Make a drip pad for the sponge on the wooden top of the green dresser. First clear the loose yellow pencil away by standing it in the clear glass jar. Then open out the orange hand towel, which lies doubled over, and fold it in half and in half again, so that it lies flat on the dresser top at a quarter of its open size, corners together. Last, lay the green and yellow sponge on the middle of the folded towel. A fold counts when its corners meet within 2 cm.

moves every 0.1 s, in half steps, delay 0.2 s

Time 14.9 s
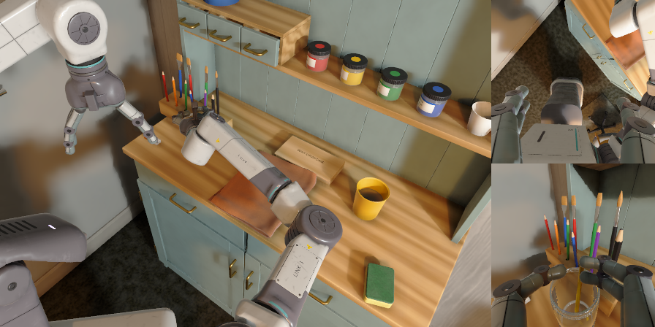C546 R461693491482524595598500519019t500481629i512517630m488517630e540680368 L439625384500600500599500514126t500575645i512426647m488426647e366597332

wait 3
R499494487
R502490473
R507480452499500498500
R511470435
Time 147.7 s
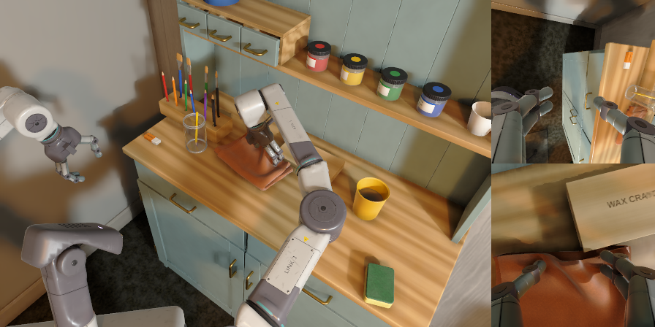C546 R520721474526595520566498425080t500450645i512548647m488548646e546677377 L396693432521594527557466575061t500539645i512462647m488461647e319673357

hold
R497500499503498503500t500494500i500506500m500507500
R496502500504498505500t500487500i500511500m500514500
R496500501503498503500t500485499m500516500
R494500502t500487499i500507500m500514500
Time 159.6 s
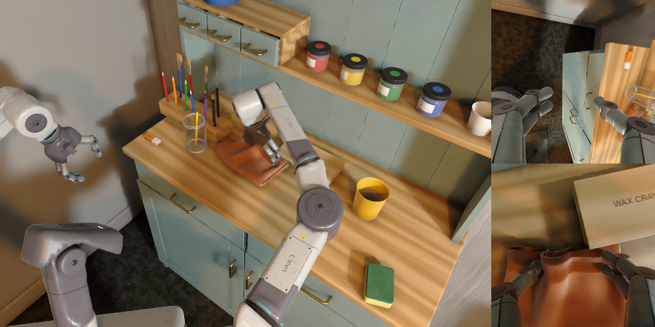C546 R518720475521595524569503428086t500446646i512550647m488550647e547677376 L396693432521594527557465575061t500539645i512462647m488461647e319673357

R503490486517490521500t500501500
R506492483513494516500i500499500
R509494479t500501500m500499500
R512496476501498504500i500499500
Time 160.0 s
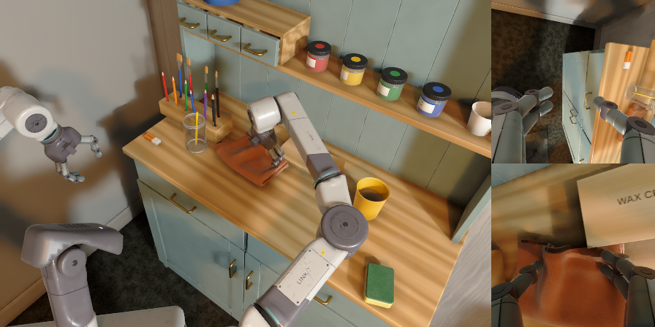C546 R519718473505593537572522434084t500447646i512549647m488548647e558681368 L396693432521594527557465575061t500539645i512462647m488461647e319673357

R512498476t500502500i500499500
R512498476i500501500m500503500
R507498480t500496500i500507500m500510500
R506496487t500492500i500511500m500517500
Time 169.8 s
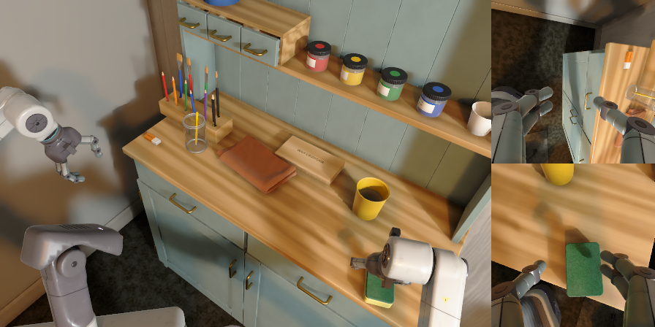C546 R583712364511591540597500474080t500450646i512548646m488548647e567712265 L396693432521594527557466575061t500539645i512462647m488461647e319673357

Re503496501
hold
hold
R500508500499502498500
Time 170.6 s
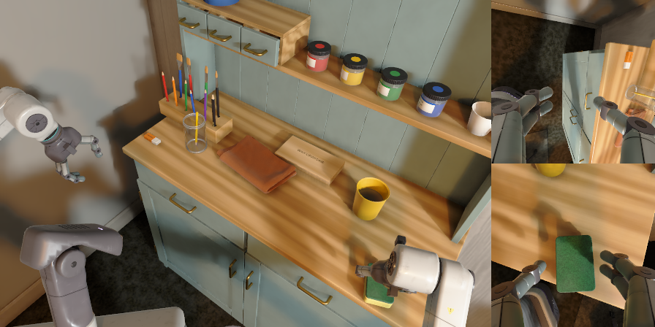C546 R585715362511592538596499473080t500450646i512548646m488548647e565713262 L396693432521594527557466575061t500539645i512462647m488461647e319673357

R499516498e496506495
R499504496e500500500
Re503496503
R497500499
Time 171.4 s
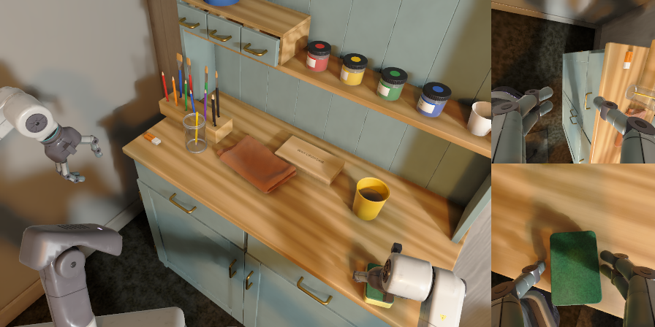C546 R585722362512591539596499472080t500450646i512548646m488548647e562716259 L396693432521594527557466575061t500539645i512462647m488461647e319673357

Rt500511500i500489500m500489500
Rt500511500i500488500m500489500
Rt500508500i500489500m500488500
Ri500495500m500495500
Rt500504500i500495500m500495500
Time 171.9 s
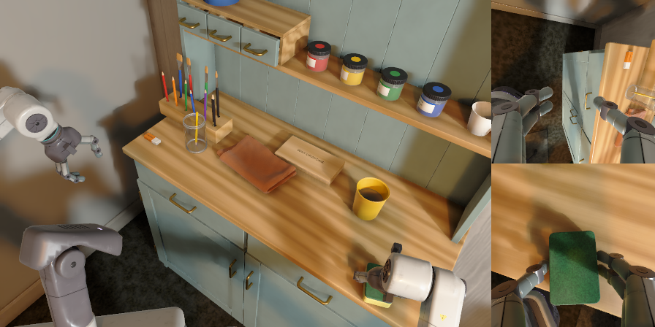C546 R585722362512591539596499472062t500460646i512538647m488539647e562716259 L396693432521594527557466575061t500539645i512462647m488461647e319673357

Rt500505500
Rt500505499m500496499
Rt500506499
Rt500503499m500498499
Rt500506499i500495499m500495499
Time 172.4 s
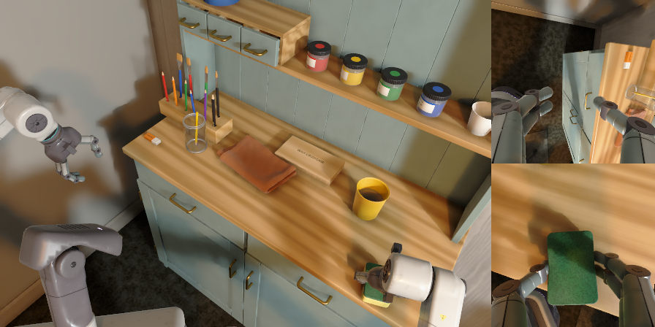C546 R585722362512591539596499472055t500462646i512535647m488535647e562716259 L396693432521594527557466575061t500539645i512462647m488461647e319673357

Rt500509499i500492499m500492499
hold
Rt500509498i500492499m500492499
Rt500509498i500492499m500492499
Rt500507499i500494499m500494499
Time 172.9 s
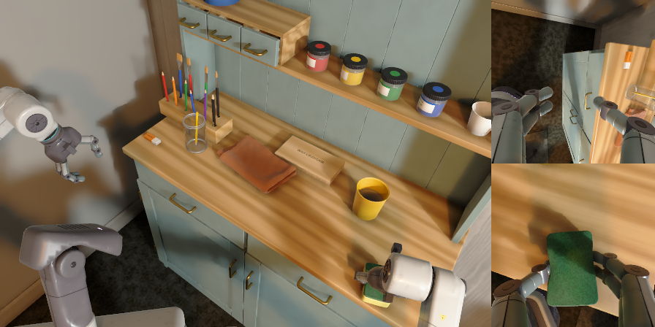C546 R585722362512591539596499472049t500466646i512532646m488532646e562716259 L396693432521594527557466575061t500539645i512462647m488461647e319673357

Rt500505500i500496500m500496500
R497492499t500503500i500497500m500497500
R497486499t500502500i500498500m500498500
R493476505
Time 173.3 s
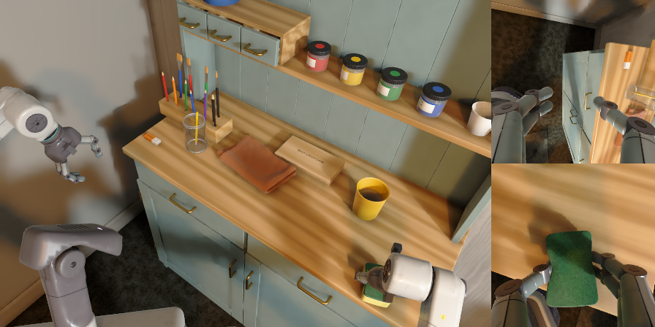C546 R585722362512591539596499472045t500468645i512530646m488530646e562716259 L396693432521594527557466575061t500539645i512462647m488461647e319673357

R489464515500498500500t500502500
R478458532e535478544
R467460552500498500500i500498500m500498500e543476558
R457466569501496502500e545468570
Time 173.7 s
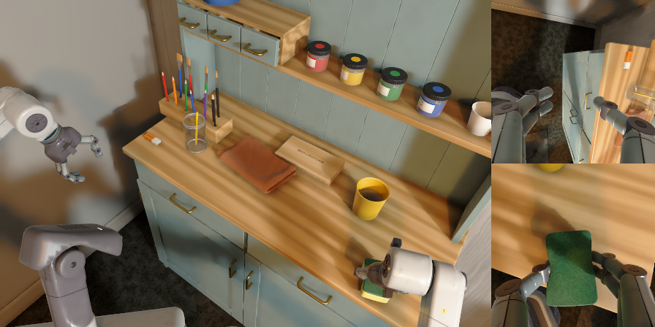C546 R584717365511591539596500473048t500465646i512531647m488531647e567713264 L396693432521594527557465575061t500539645i512462647m488461647e319673357

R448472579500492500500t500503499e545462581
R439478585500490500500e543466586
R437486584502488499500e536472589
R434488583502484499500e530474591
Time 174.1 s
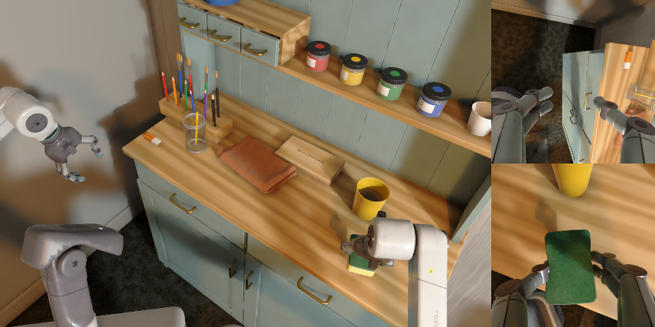C546 R574711380510592539597500477050t500465646i512531647m488531647e576706280 L396693432521594527557466575061t500539645i512462647m488461647e319674358

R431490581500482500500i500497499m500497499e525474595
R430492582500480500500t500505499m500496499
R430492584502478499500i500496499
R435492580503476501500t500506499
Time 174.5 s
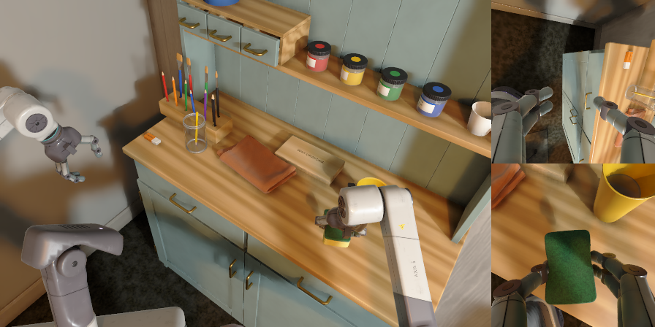C546 R560709399505592539599500489050t500464646i512531647m488531647e581701299 L396693432521594527557466575061t500539645i512462647m488461647e319673357

R440492576503474501500m500496499
R442492575502470499500i500496499
R444494574500466500500
R446494575501464502500
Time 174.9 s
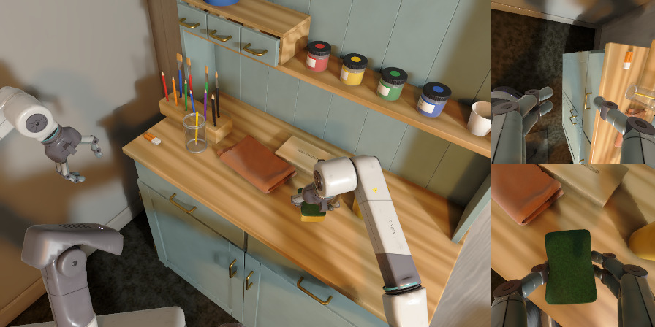C546 R547708415498592540600500505049t500465645i512531647m488531647e582697314 L396693432521594527557466575061t500539645i512462647m488461647e319673357

R446494575502464499500t500504500
R444492576502464499500i500497500m500497500
R444492576502464499500
R444494576503464501500e467486584
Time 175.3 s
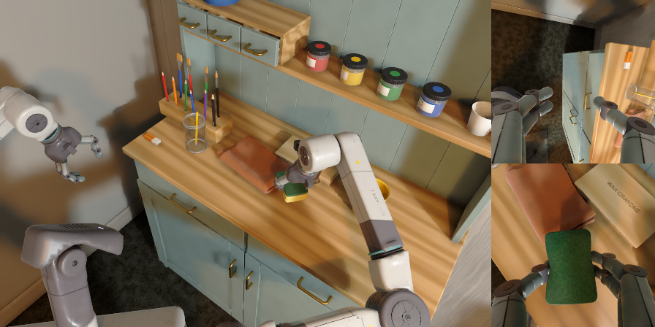C546 R534708433487592537594500533048t500465646i512531647m488531647e578694337 L396693432521594527557466575061t500539645i512462647m488461647e319673357

R445496574503464501500t500504499i500497499m500497499
R450496569502468499500
R453506566502474499500t500503499
R459510559502480499500t500504500
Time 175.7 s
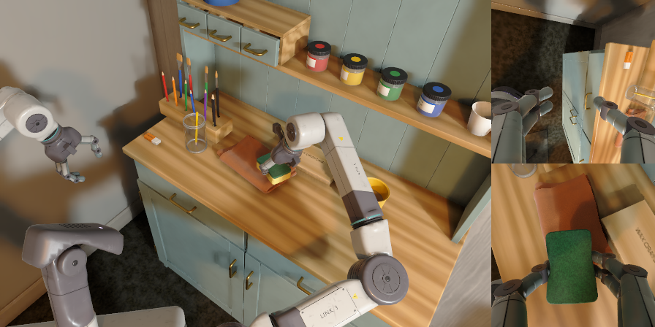C546 R524707448478592533584501555049t500465646i512531647m488531647e572692350 L396693432521594527557466575061t500539645i512462647m488461647e319673357

R467514548502486499500t500506499i500495499m500495499
R476512536502490499500t500509499i500494499m500494499
R485506521
R490502508501498502500t500507499
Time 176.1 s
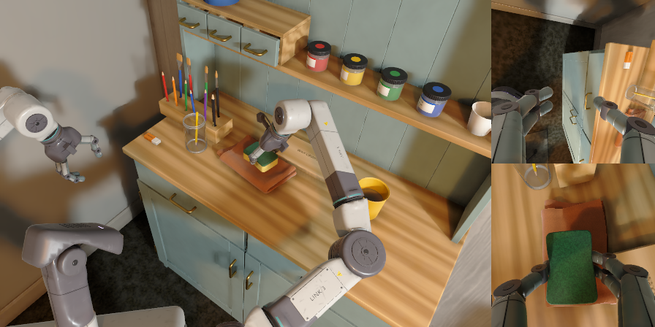C546 R514711462473592529573500568049t500465646i512531646m488531647e563691364 L396693432521594527557466575061t500539645i512462647m488461647e319673357

R496498501t500504500i500496500m500496500
Ri500497500m500497500
Rt500502500i500498500m500498500
hold
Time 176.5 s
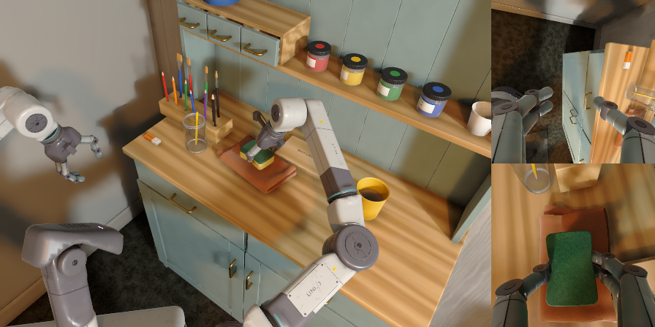C546 R513712465471591529572501570046t500467646i512530647m488530647e562692365 L396693432521594527557466575061t500539645i512462647m488461647e319673357

R499498498
R499502498t500503499
R500508500m500498499
R503514501501500497500t500503499i500498499
R503516501
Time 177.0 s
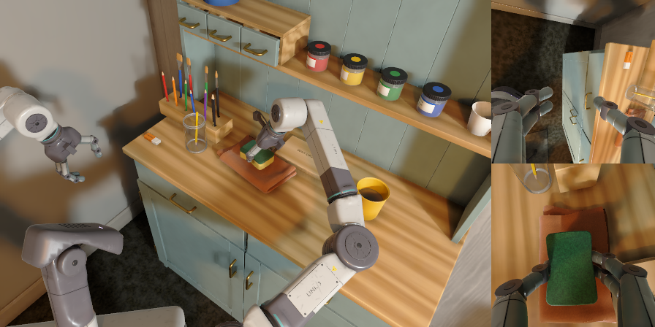C546 R513712465471591529572500569049t500465646i512531647m488531647e562692365 L396693432521594527557466575061t500539645i512462647m488461647e319673357

R502516499m500497500
R499512498t500507499i500495499m500494499
R499506498t500510498i500492499m500492499
Rt500511498
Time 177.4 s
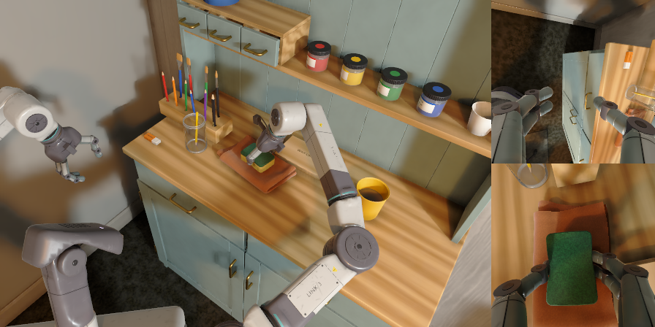C546 R514716465472592529572499569050t500464646i512532646m488532647e563693365 L396693432521594527557466575061t500539645i512462647m488461647e319673357

Rt500508499i500494499m500494499
Rt500505499i500496499m500496499
Rt500503500i500497500
Rt500502500i500498500m500498500
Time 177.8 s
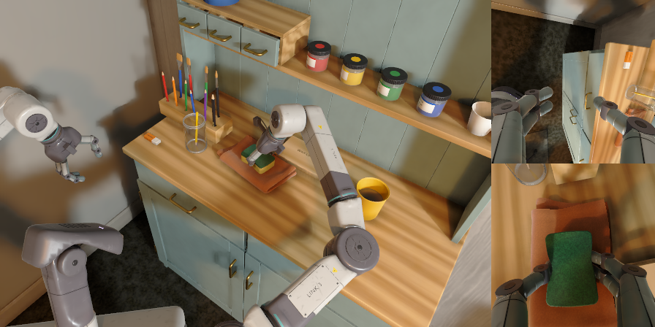C546 R514718465472592529572499569044t500468645i512529646m488529647e563694364 L396693432521594527557466575061t500539645i512462647m488461647e319673357

Rt500501500i500499500m500499500
Rt500496500i500505500m500506500
Rt500490500i500512500m500513500
Rt500489500i500514500m500514500
Rt500491500i500512500m500511500
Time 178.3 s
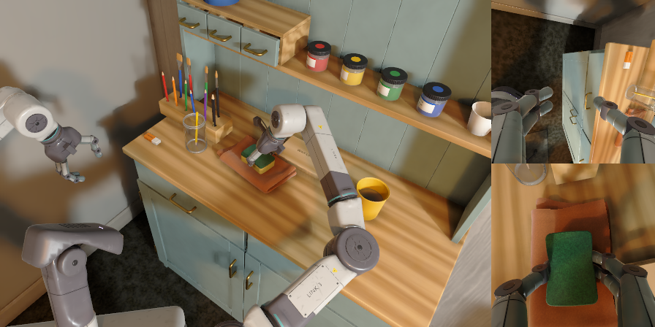C546 R514717465472592529572499569053t500463646i512534647m488534647e563694364 L396693432521594527557466575061t500539645i512462647m488461647e319673357

Ri500506500m500505500
Rt500498500
hold
Rt500501500
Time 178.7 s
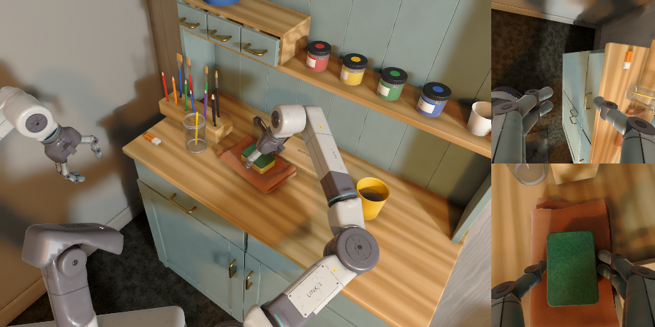C546 R514718465472592529572499569075t500453646i512546647m488545647e563694364 L396693432521594527557466575061t500539645i512462647m488461647e319673357

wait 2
R499490498
R499482496
R499466496
R495454493501500502500
R489446478
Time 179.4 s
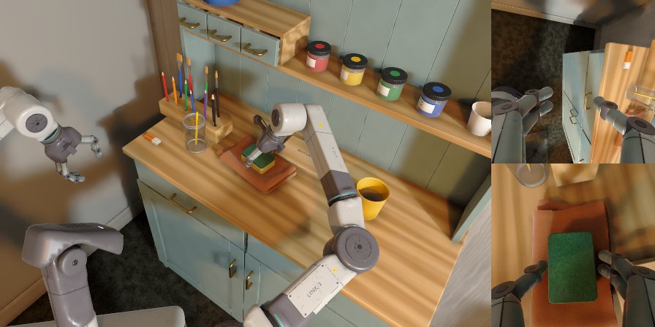C546 R514714465472591529572499569075t500453646i512546647m488545647e562693365 L396693432521594527557466575061t500539645i512462647m488461647e319673357

R481442463
R470444441
R461448425501500497500
R454458417505500496500e516488476
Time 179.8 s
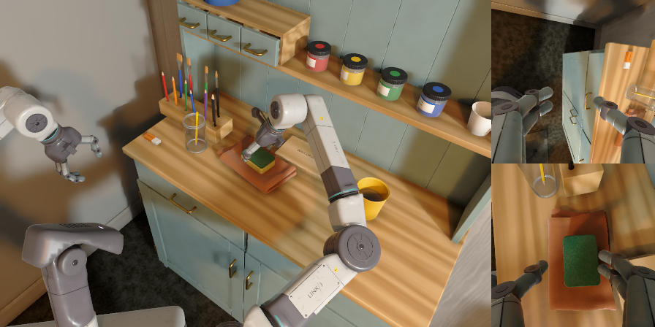C546 R511705460472591530572500569075t500453646i512546647m488545647e563691364 L396693432521594527557466575061t500539645i512462647m488461647e319673357

R448464413509500494500
R443470413510500492500
R442472414510500492500
R446474420510500492500
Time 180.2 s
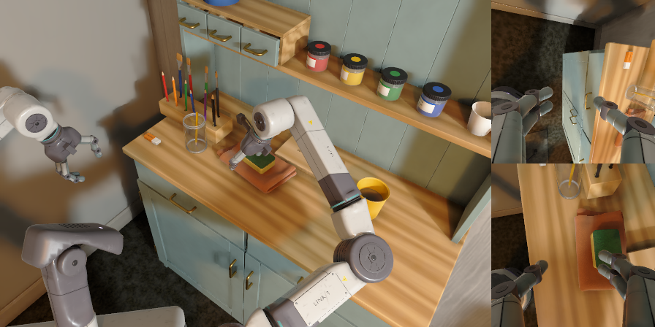C546 R500696440476590535572492569075t500453646i512546647m488545647e568688357 L396693432521594527557466575061t500539645i512462647m488461647e319673357

R455478432508500493500
R467484451507500495500
R479490470503498497500
R490494485
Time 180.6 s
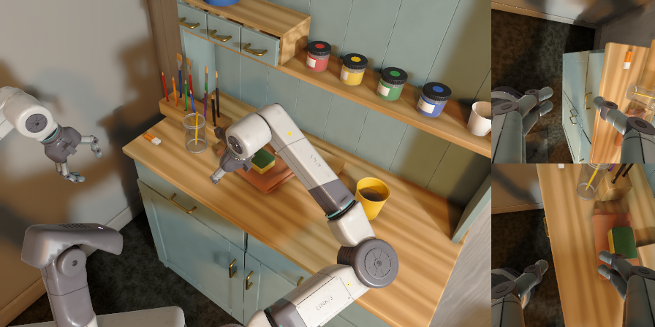C546 R490692426481589542572484568075t500453646i512546647m488545647e568686355 L396693432521594527557466575061t500539645i512462647m488461647e319673357

R496496495500500500500
hold
hold
hold
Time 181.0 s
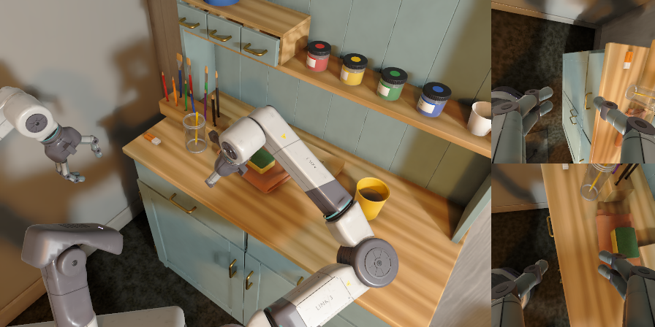C546 R489691425481589542571483568075t500453646i512546647m488545647e568686355 L396693432521594527557466575061t500539645i512462647m488461647e319673357

hold
hold
hold
hold
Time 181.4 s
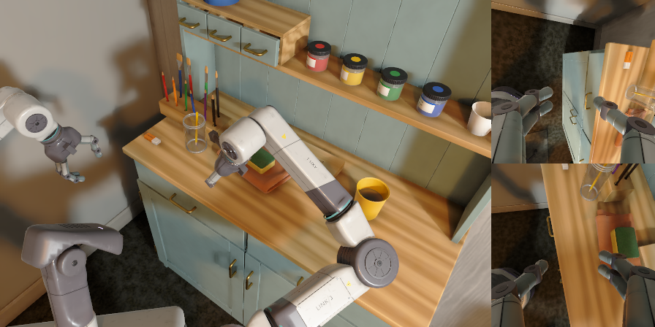C546 R489691425481589542571483568075t500453646i512546647m488545647e568686355 L396693432521594527557466575061t500539645i512462647m488461647e319673357

hold
hold
hold
hold
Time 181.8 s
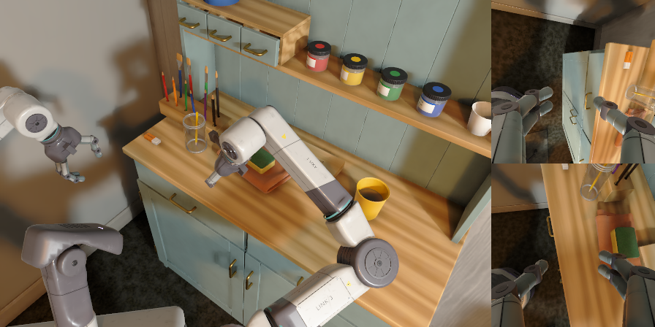C546 R489691425481589542571483568075t500453646i512546647m488545647e568686355 L396693432521594527557466575061t500539645i512462647m488461647e319673357

done
